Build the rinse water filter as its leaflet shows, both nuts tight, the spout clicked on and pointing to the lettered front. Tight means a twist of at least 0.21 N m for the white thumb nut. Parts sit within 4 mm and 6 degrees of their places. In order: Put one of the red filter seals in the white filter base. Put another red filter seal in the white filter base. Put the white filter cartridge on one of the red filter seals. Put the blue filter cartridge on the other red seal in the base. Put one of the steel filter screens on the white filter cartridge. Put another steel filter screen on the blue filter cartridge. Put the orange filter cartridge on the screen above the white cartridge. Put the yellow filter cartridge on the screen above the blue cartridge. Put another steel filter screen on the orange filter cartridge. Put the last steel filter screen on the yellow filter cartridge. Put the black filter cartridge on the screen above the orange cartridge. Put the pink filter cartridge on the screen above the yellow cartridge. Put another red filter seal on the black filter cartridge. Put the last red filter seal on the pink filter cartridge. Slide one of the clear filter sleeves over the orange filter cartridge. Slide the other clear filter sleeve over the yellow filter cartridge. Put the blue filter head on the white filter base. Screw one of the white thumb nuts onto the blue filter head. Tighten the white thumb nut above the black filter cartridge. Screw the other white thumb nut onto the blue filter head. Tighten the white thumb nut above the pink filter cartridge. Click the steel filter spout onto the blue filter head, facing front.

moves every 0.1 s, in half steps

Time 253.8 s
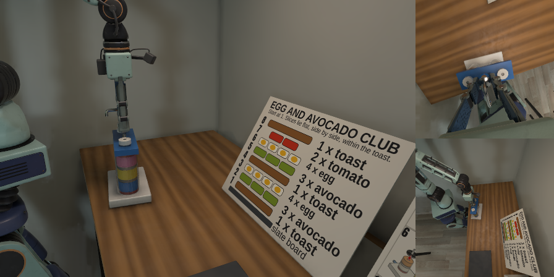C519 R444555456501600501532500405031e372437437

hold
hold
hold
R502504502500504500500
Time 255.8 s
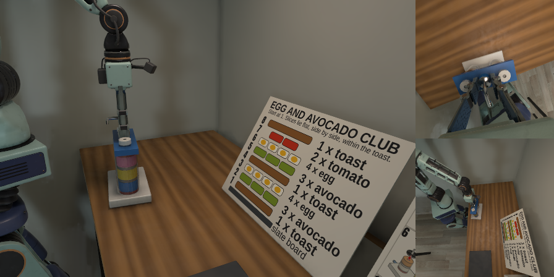C519 R444561456500600500528500404031e376437438

R500498498500500500508
hold
hold
hold
hold
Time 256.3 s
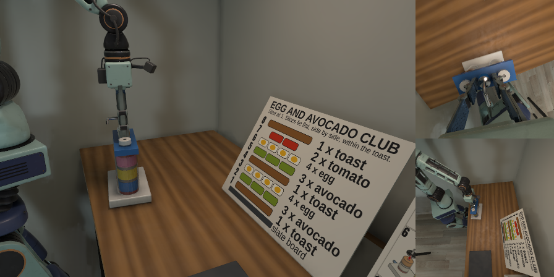C519 R444560456500600500528500404039e376437438

R498488500
R498474500
R500464500
R500460500
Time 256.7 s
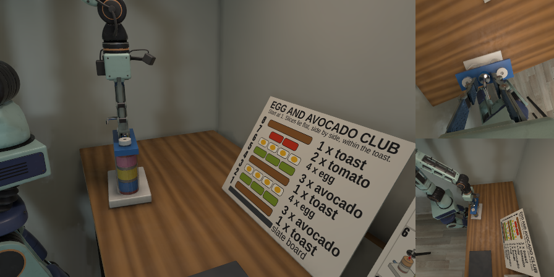C519 R443554456501600500528500404039e372437437

R500462500
R500470500
R502484500
hold
